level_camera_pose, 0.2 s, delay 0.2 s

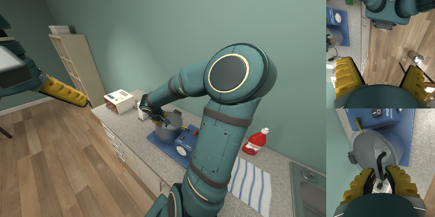R -10 434 476, 27 86 42, -56 50 -66, 24. L -212 131 142, 0 100 0, -65 0 -76, 87. Camera 676, 0 60 80, 100 0 0
R497608369527586542444550434024 L447533285500600500435500424087

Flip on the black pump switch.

R502601364524589539442545432000
